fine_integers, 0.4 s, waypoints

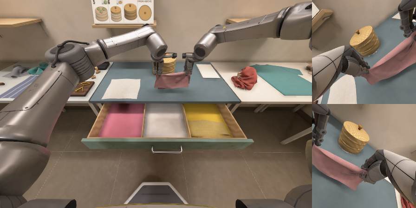R 764 -206 945, 3 -1 -100, 100 -1 3, 0, tips 18 47 133, 25 61 136, 6 60 134, -11 55 131. L 766 -22 944, 3 0 -100, -100 1 -3, 0, tips 18 -48 135, 28 -57 136, 6 -57 136, -11 -51 131. Base. Head 0 46. Camera 137 1 1304, 69 0 -72, 0 -100 0
76441,-20602,94461,22085,21970,291,0,1801,4668,13297,2509,6080,13601,607,6015,13443,-1111,5513,13138,76624,-2245,94369,-21989,22159,-399,0,1799,-4764,13483,2843,-5689,13649,609,-5715,13604,-1100,-5149,13141,0,0,0,-1,8004

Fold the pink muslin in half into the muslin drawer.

76493,-20580,94449,22095,21976,303,0,2057,7245,11969,2144,4097,12705,571,5381,13127,-1112,5532,13135,76667,-2217,94310,-21984,22153,-378,0,2156,-8052,11875,2037,-3674,12765,565,-4620,13074,-1101,-5194,13130,-26,8945,-14,-1,8000
